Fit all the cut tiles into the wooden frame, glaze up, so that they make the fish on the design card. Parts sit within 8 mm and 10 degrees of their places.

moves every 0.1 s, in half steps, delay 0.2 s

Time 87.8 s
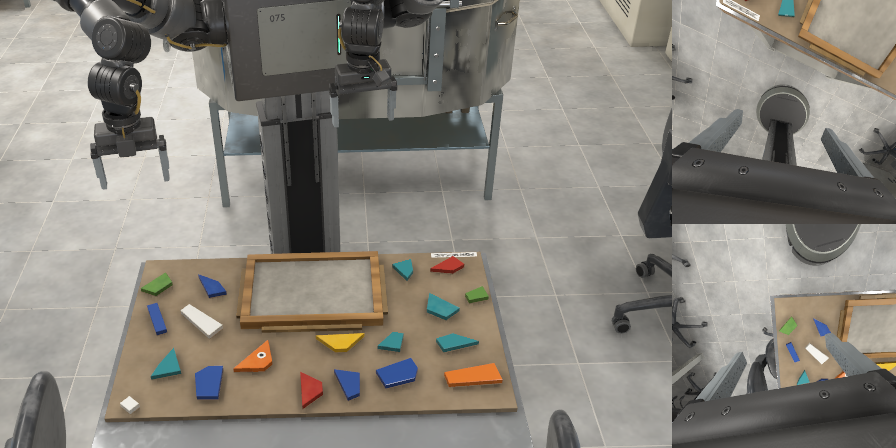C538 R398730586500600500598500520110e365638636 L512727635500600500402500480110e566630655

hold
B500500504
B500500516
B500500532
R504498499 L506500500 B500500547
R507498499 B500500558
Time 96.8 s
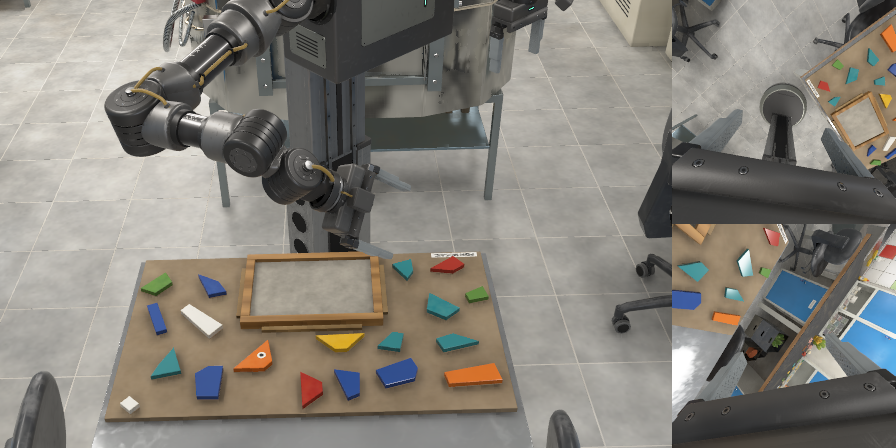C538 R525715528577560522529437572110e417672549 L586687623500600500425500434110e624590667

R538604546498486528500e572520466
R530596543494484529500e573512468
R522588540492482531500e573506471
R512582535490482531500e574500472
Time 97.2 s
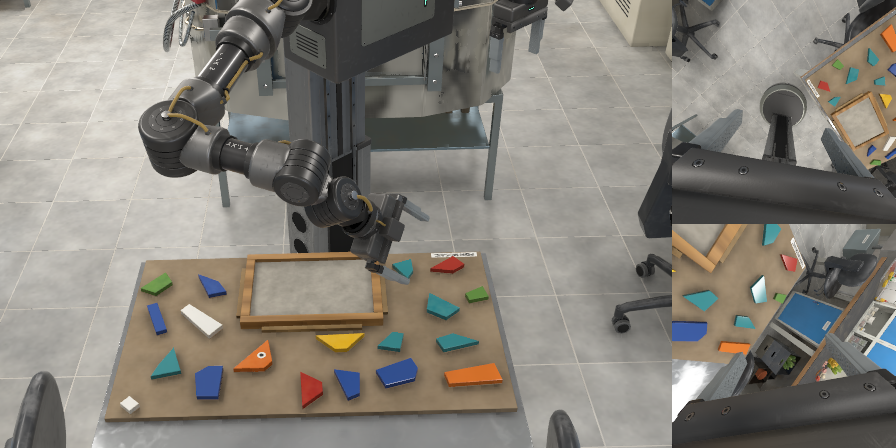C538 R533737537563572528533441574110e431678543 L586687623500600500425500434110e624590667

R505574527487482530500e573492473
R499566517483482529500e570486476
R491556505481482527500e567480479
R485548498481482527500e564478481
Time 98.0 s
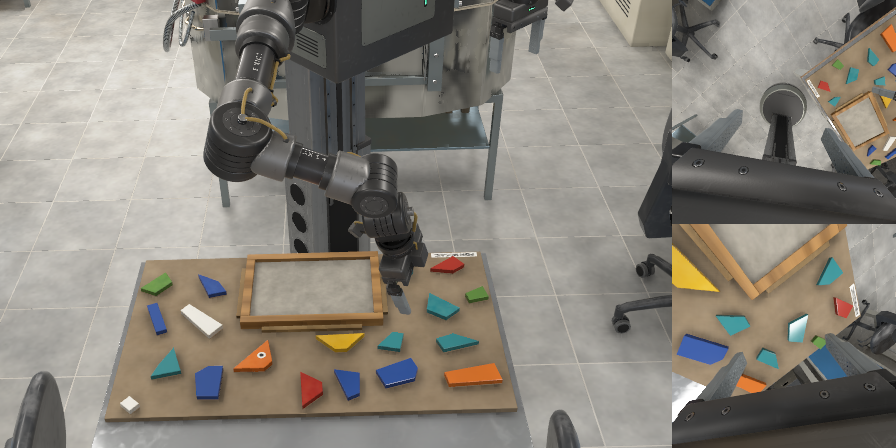C538 R532763542524595521530472591110e458674533 L586687623500600500425500434110e624590666

R478512472480488520500e542474493
R478508472483490517500e533476495
R482504473486492515500e529478496
R483502475486492512500e521480497
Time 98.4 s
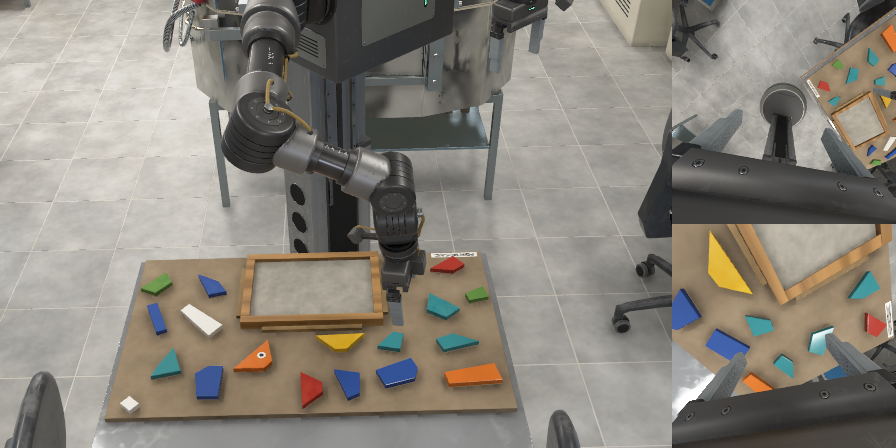C538 R528767537509599509525489596110e467669531 L586687623500600500425500434110e624590667

R487500479489494509500e517486498
R490500485492496507500e510488499
R495500491495498504500e510492499
R497498497
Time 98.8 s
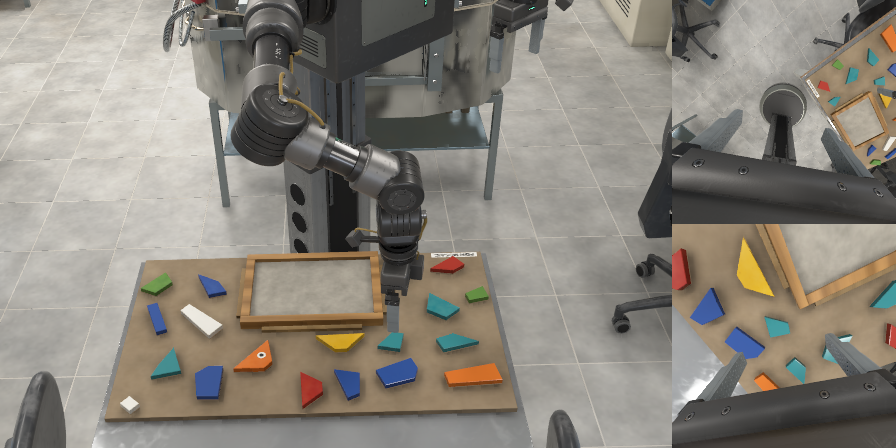C538 R524767532501600502520498598110e472665531 L586687623500600500425500434110e624590667

hold
hold
hold
R498512501500500500460
R497528500500502500460
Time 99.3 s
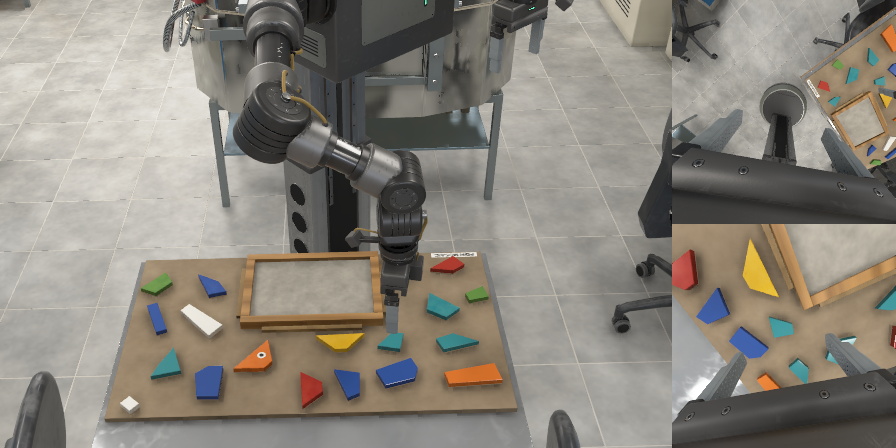C538 R524767531500600500520500598110e473664531 L586687623500600500425500434110e624590666

R496554498500502500460
R495570497500502500500
R493564498500502500464
R496542498
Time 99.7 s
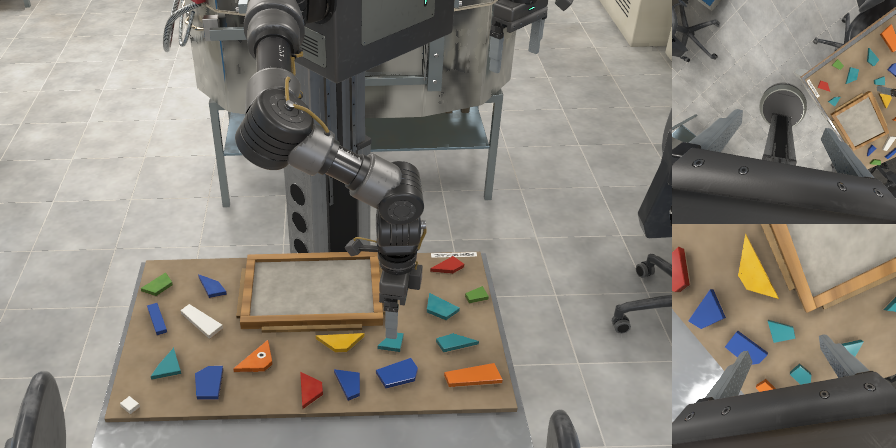C538 R523774531500600500521500598087e474668531 L586687623500600500425500434110e624590666

R499520498
hold
hold
hold
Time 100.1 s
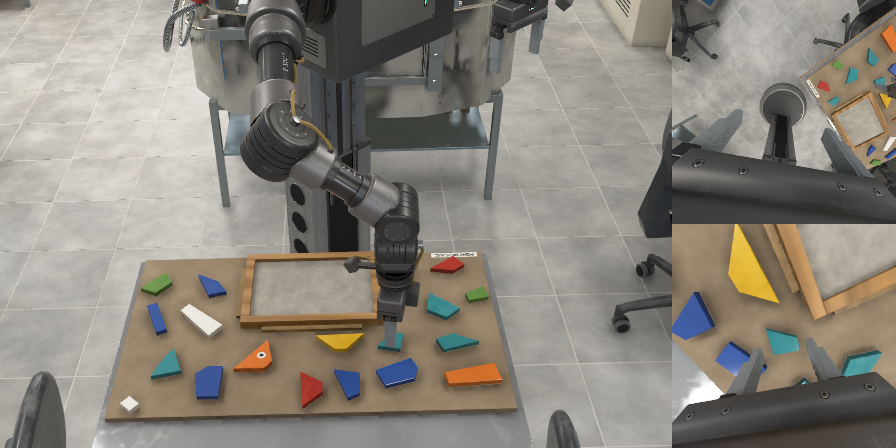C538 R523782531500600501521499598058e475674532 L586687622500600500425500434110e624590666

hold
R500512500
R500526500500502500500
R501530502
R501524502
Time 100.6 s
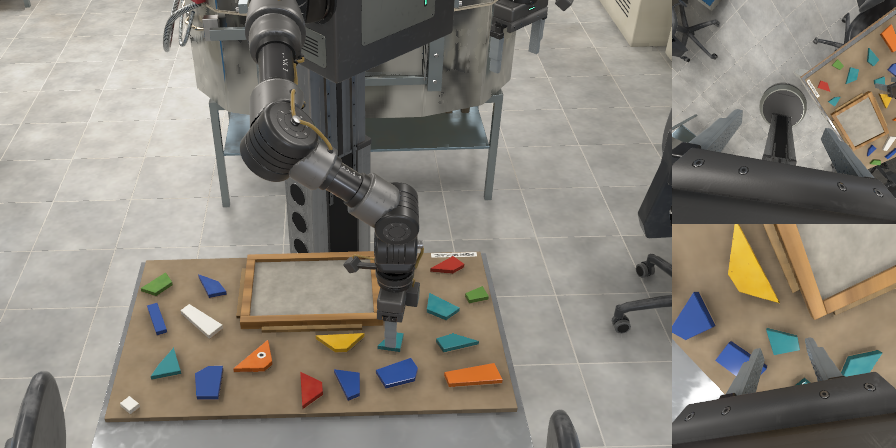C538 R523783531500600500522500598058e475675532 L586687623500600500425500434110e624590666

R501514502
R500506500
R498502501
hold
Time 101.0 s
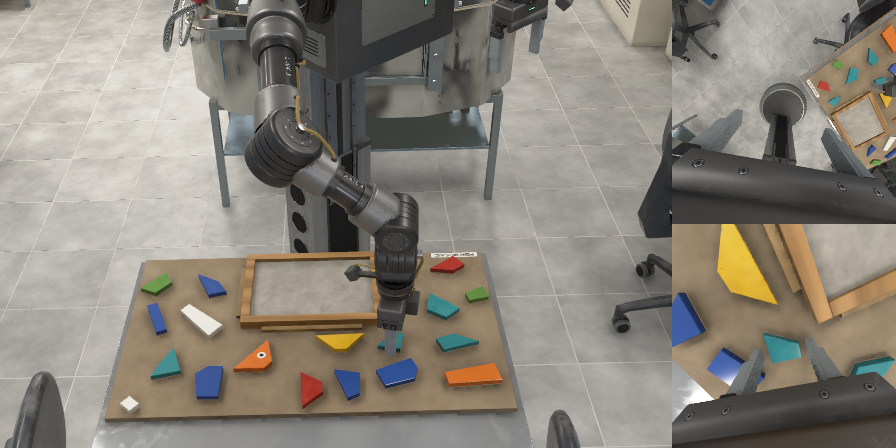C538 R523788531500600500522500597058e476678533 L586687623500600500425500434110e624590666

R498500501500500500460
R500500500500500500460
R500500500500500500460
R500500500500500500460
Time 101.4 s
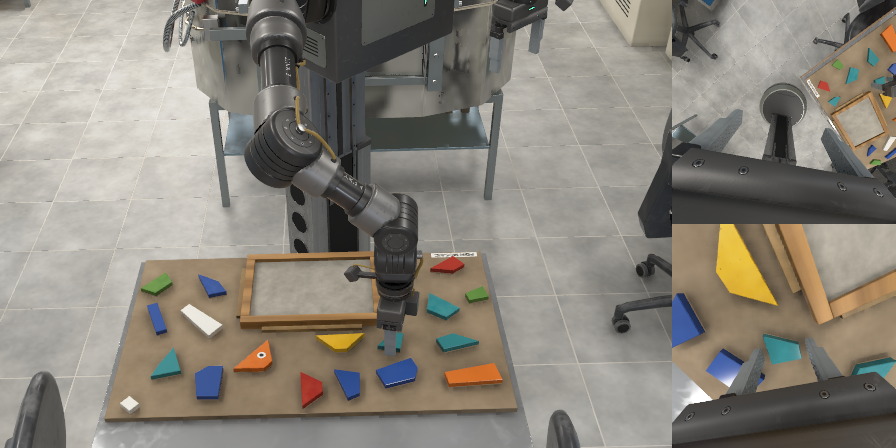C538 R523788531500600500522500597058e476678533 L586687623500600500425500434110e624590666

R500500500500500500490
R500500500500500500490
R500498500500500500490
R500486500
R498472501e495476494
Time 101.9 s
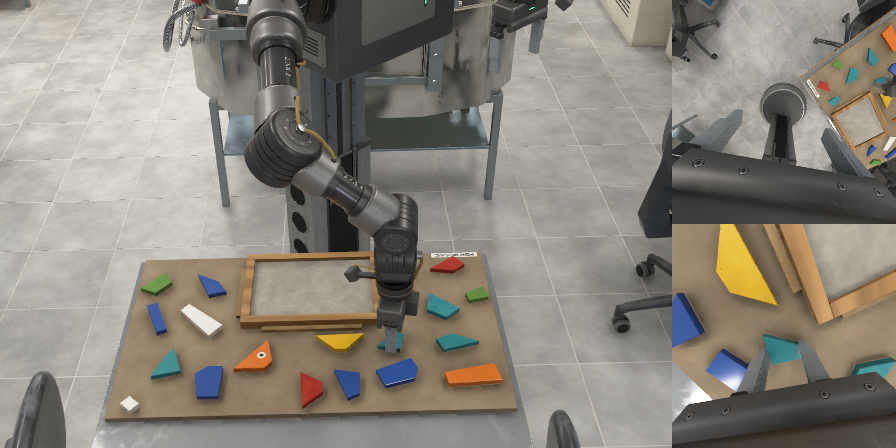C538 R523788531500600500522500597041e476678533 L586687623500600500425500434110e624590666

R494462511500498500500
R486462526500492500500
R471468552500486500500
R457476575500480500500
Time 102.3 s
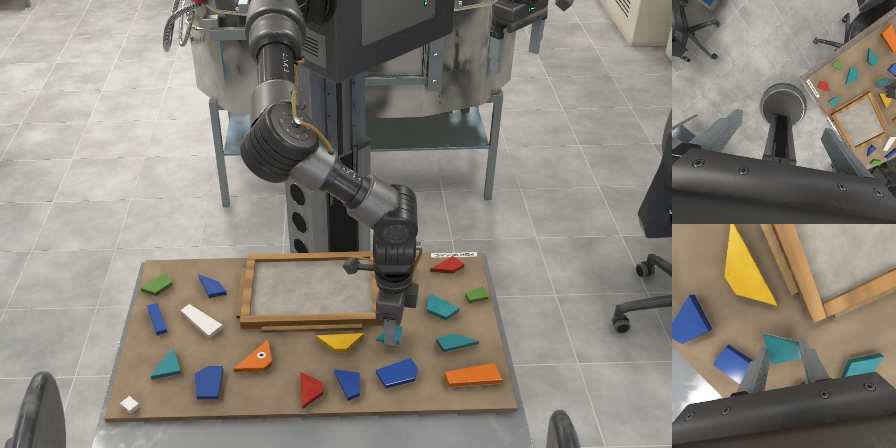C538 R522783532500600500521500598041e475675532 L587687622500600500425500434110e624590666

R449488587500476500500
R449498585500476500500e470504502
R462504566501480502500e483506502
R476506542501488502500e490506501
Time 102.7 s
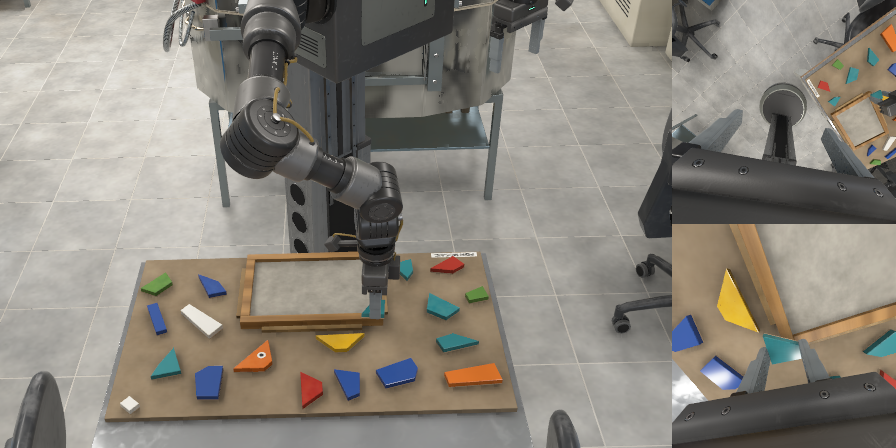C538 R514779547500600500507500600041e467672532 L586687623500600500425500434110e624590666

R489504521e496504501
R495502507500498500500e497500500
hold
hold
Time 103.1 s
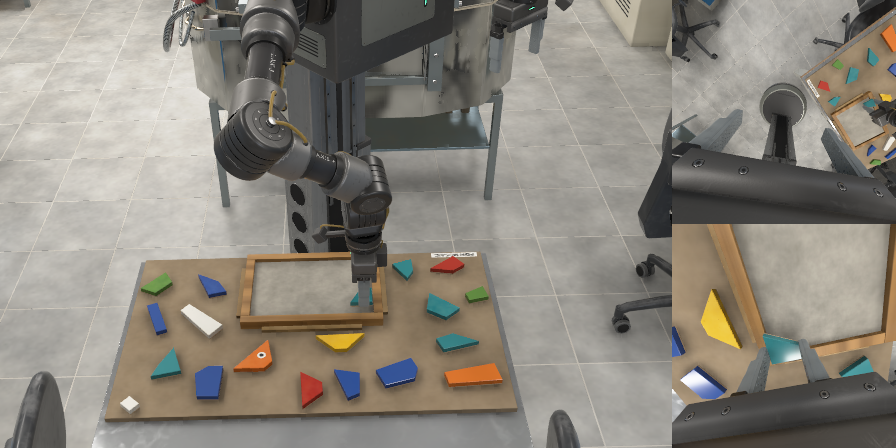C538 R509779554500600500500500600041e465673532 L587687623500600500425500434110e624590667

R501498502
R501502502
R501506502
R500512500
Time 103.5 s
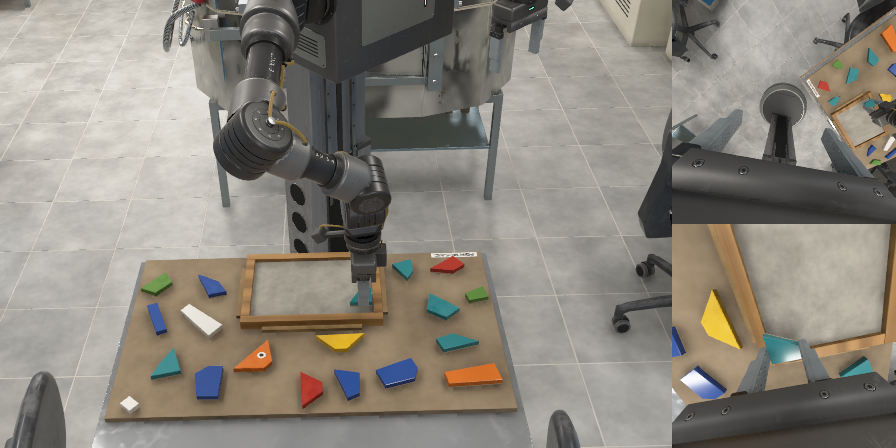C538 R509779554500600500500500600041e464673532 L586687623500600500425500434110e624590667

R500516500
R500518500
R502518499
R503514497
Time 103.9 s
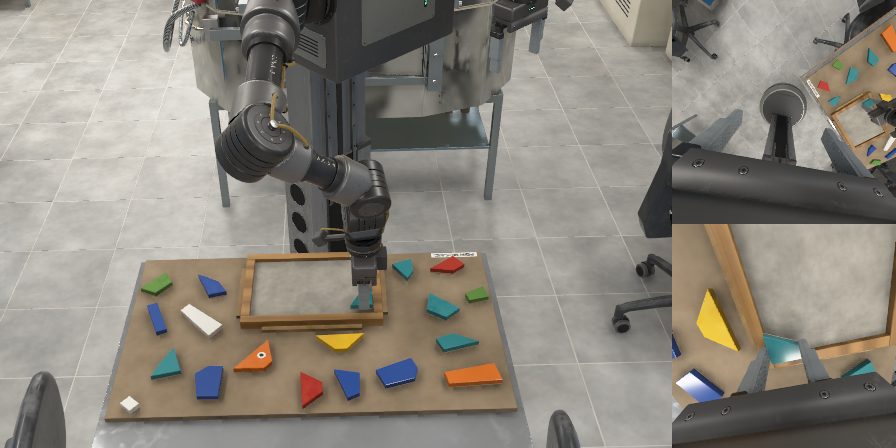C538 R509782554500600500500500600041e465675532 L586687623500600500425500434110e624590667

R503508497
R502504499500500500514
R500502500500500500508
hold
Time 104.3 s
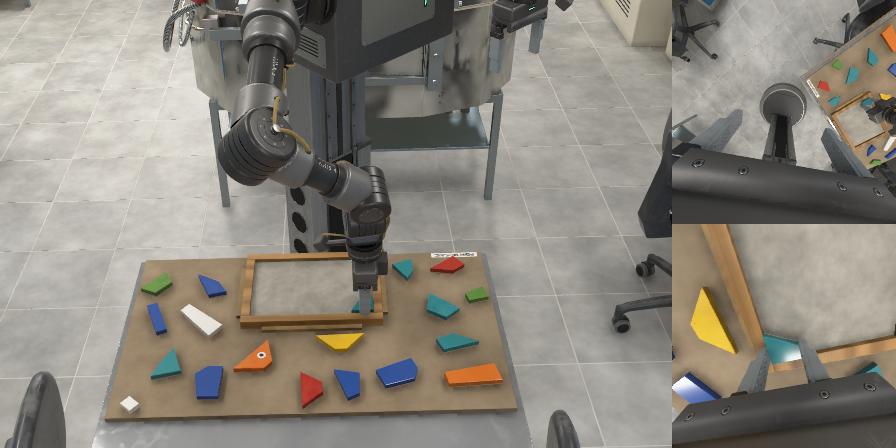C538 R510785554500600500500500600041e466677533 L586687623500600500425500434110e624590667

hold
R498494501
R498484501
R499478493
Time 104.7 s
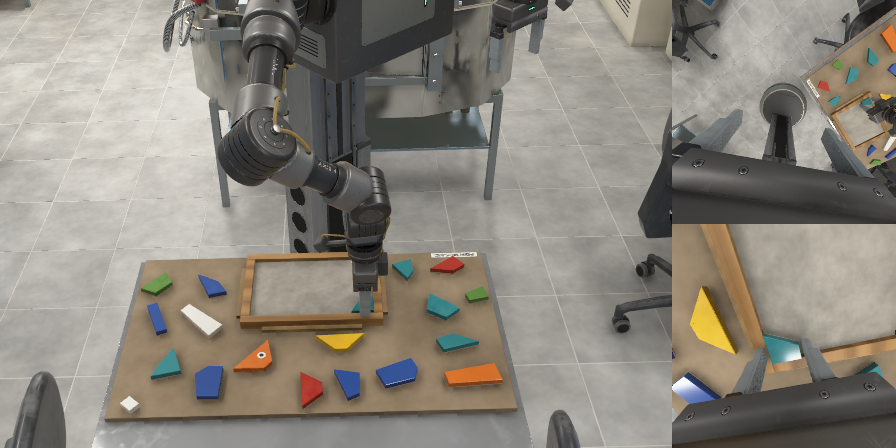C538 R510785554500600500500500600049e466677533 L586687623500600500425500434110e624590667

R497480481500502500500
R493484458500504500529
R489488433500508500500
R485492407500512500500
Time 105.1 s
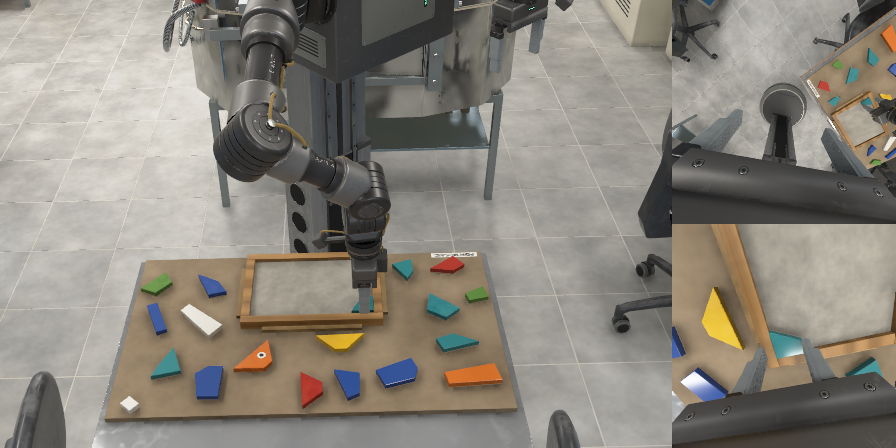C538 R509781551500600500500500600049e464675532 L586687623500600500425500434110e624590667

R482496385500514500500e480478499
R480500374500516500500e490482498
R480502371500516500500e502492499
R481504381500516500500e510502499
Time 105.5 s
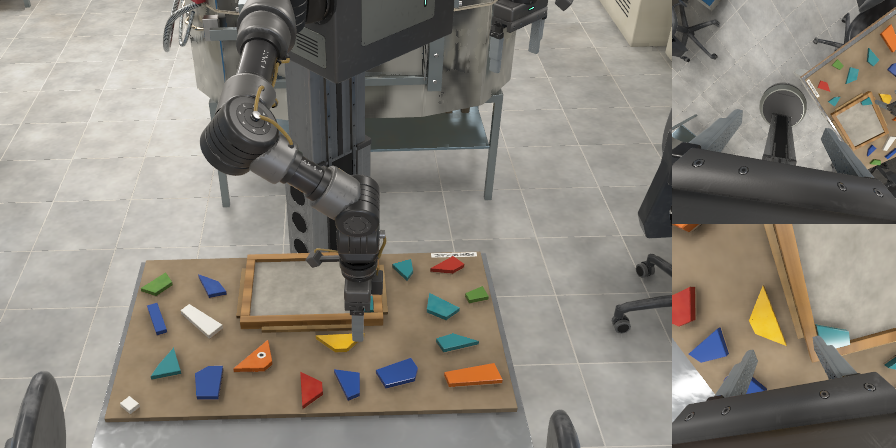C538 R505780529500600500510500600078e459670532 L586687623500600500425500434110e624590667

R483508393498514501500e521504500
R487508416497510500500
R492506443497508500500
R495504470
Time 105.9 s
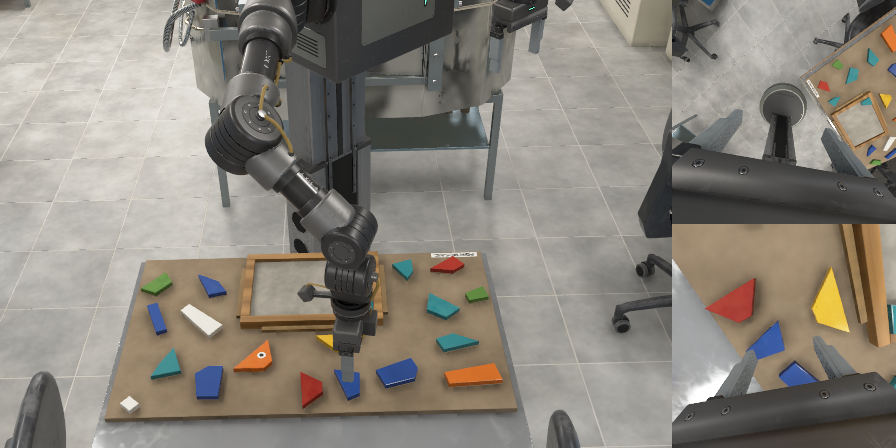C538 R502781509500600501519499598078e461670532 L586687623500600500425500434110e624590666

R498502489
hold
hold
hold
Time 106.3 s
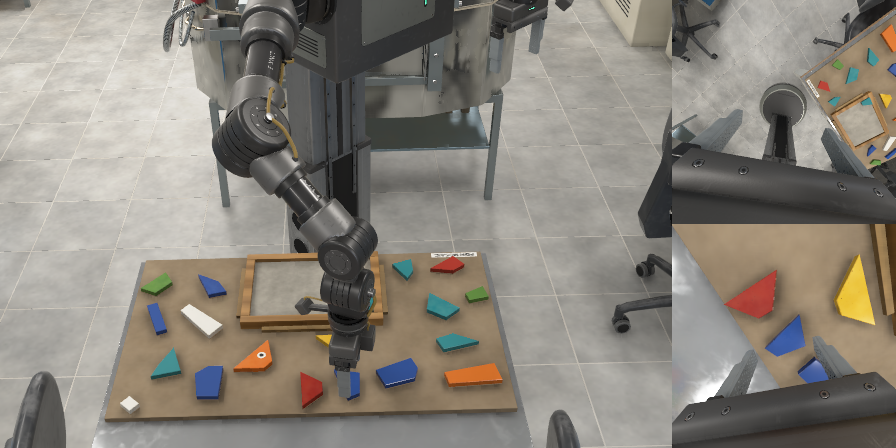C538 R501782503500600500521500598078e464672532 L586687623500600500425500434110e624590666

R500512500
R500526500
R498530501
R500526500
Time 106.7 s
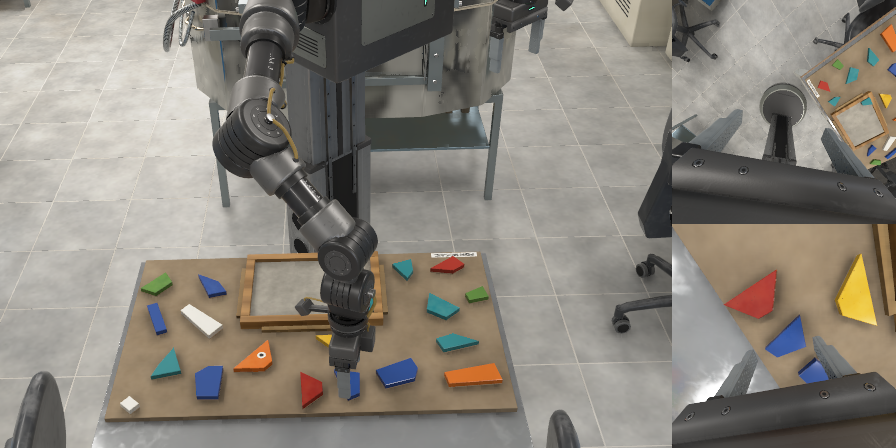C538 R501783503500600500521500598078e464672532 L586687623500600500425500434110e624590666

R500514500
R500506500500500500460
R500500500500500500460
R501500502500500500460
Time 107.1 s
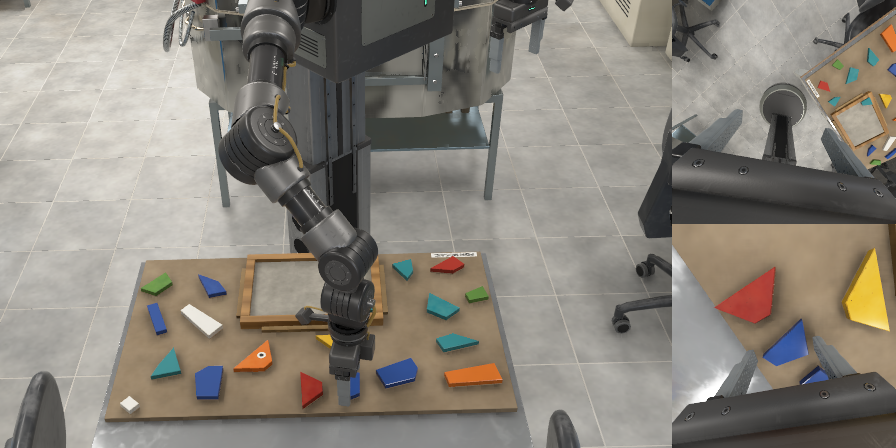C538 R501788503500600500521500598078e466676533 L586687623500600500425500434110e624590666

R501500502500500500460
R500500500500500500490
R500500500500500500490
R500498500500500500490
R500486500
R500472503
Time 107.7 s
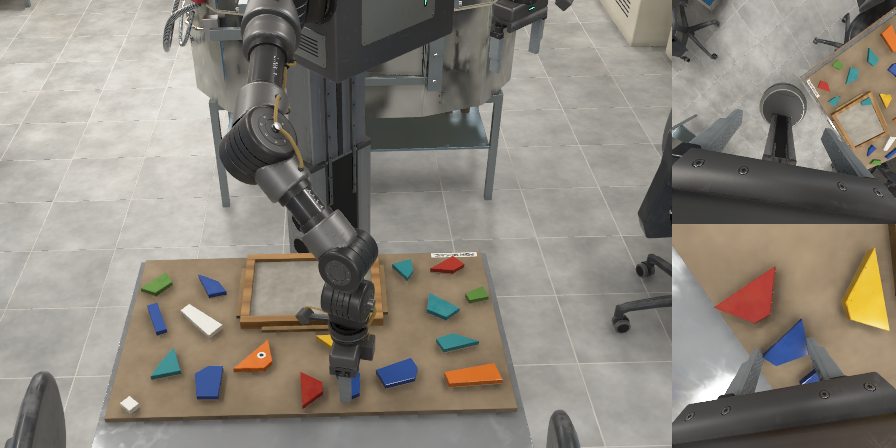C538 R501788503500600500521500598061e466676533 L586687623500600500425500434110e624590666

R499462511500502500500
R500460530500506500500
R501462558500514500500
R497470585500522500500e456478501
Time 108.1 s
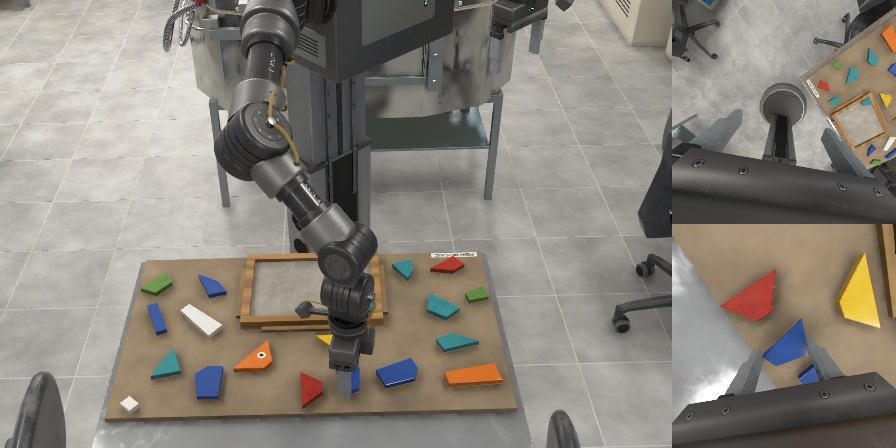C538 R501782505500600500522500598061e462672532 L586687622500600500425500434110e624590666

R497480609502526499500
R498490625502530499500
R499500632503532500500
R499504632501532502500
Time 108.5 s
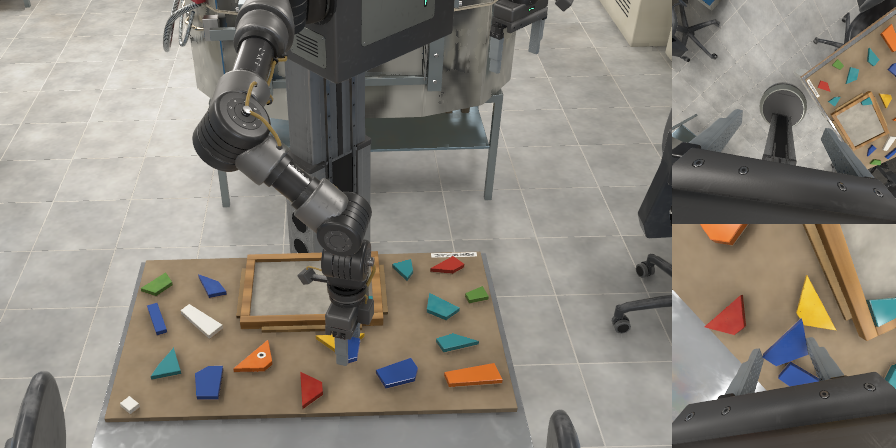C538 R501777519500600499534501594061e455669533 L586687623500600500425500434110e624590667

R498508619501528502500e503520503
R499510602502524499500e508522503
R499510575502518499500e511516501
R500506548502512499500
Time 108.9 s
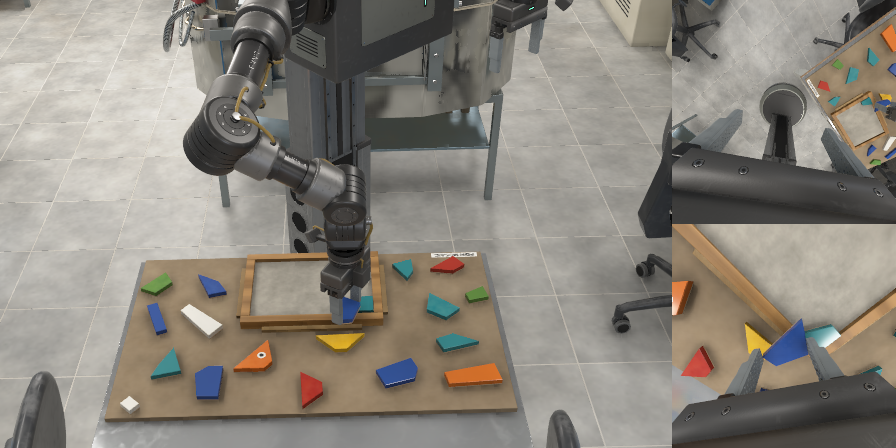C538 R500778544500600499553501585061e452672534 L586687623500600500425500434110e624590667

R499502523
hold
hold
R500500500
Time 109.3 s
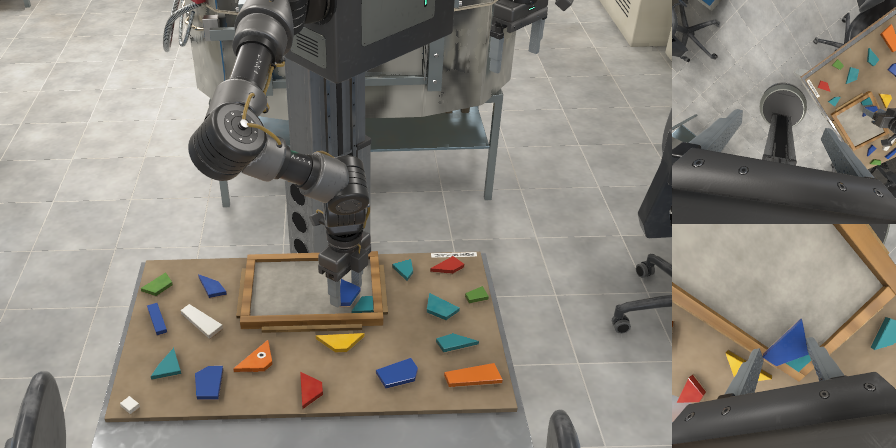C538 R500779555500600500561500579061e454675534 L586687623500600500425500434110e624590667

hold
R500502500
R500506500
R500512500
R500516500
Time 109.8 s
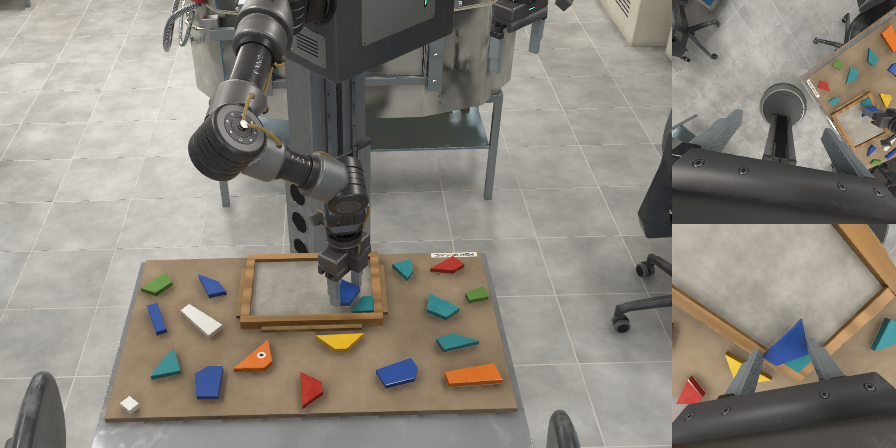C538 R500780556500600500561500579061e454675534 L586687623500600500425500434110e624590667

R500518500
R502518499
R500516497
hold
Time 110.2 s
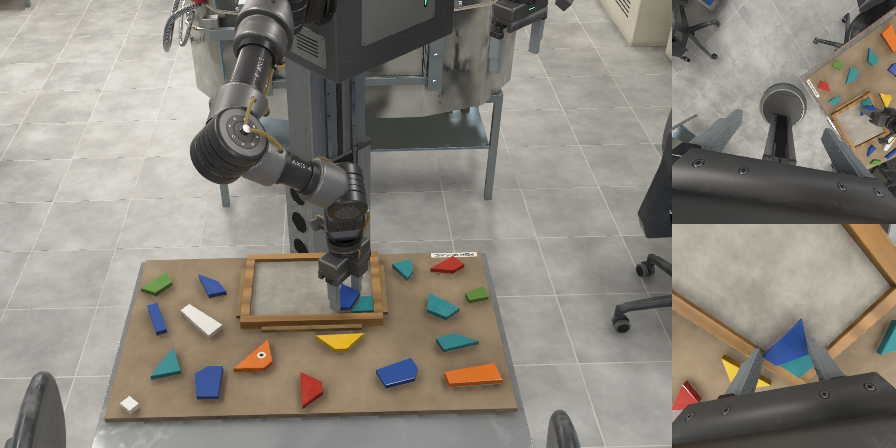C538 R500783556500600500561500579061e454677534 L586687623500600500425500434110e624590667

R500504500500502500514
R503500500500502500508
R501500502
hold
